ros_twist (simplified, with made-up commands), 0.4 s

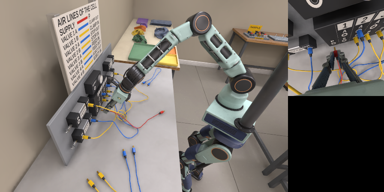R 525 468 81, 43 30 -85, 57 -82 0, 14. Base. Camera 3 850 692, 46 -63 -62, -76 -64 8

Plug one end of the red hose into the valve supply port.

twist: {linear: {x: 0.025, y: 0.020, z: -0.005}, angular: {x: 0.00, y: 0.00, z: 0.00}}
gripper: {position: 0.000}
cmd_vel: {linear: {x: 0.000, y: 0.000}, angular: {z: 0.000}}
